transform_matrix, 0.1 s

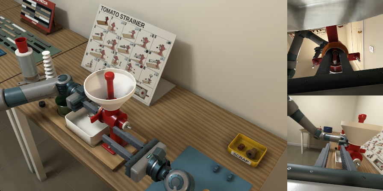R 487 -54 218, 0 100 -1, 100 0 0, 35. L 588 70 155, -1 -100 0, 100 -1 0, 25. Base. Camera 93 -508 888, 58 49 -65, 65 -76 2
right matrix: 0.003 1.000 0.004 0.487 0.006 -0.004 1.000 -0.054 1.000 -0.003 -0.006 0.218; gripper: 0.035
left matrix: 0.005 1.000 -0.008 0.588 0.002 -0.008 -1.000 0.070 -1.000 0.005 -0.002 0.155; gripper: 0.025
base: 0.000 0.000 0.000

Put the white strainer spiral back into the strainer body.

left matrix: 0.005 1.000 -0.007 0.588 0.002 -0.007 -1.000 0.083 -1.000 0.005 -0.002 0.155
